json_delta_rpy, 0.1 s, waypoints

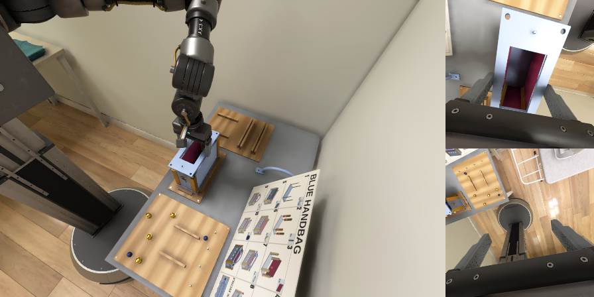R 336 -153 516, 0 0 -100, 0 -100 0, 110. L 392 353 165, 1 0 -100, -99 -12 0, 89. Camera 676 56 735, -29 50 -82, 85 53 2

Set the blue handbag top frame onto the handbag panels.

{"right": {"position": {"x": 0.4, "y": -0.3, "z": -0.2}}, "left": {"position": {"x": -2.1, "y": 4.1, "z": -1.3}, "rotation": {"roll": -0.3, "pitch": 0.3, "yaw": 0.6}, "grip": 0.72}}
